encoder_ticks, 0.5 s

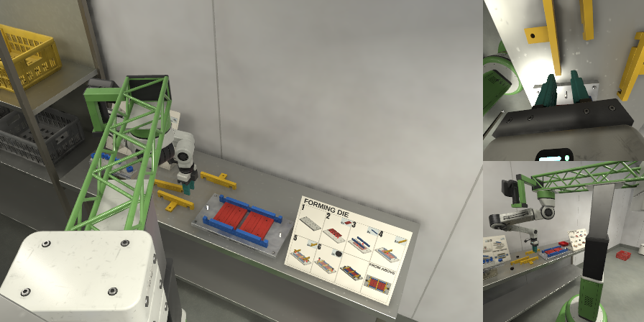R joints -46 82 124 132 -60 -72 18, 552 -62 104, 0 1 -100, 92 -38 0, 30. Torso joints 601. Base. Camera -844 -316 1475, 76 1 -65, 0 -100 -1
1526,2983,3461,3555,1366,1232,2257,30,601,0,0,2048

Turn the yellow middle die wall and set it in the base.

1368,3008,3425,3433,1279,1277,2531,30,601,0,0,2048
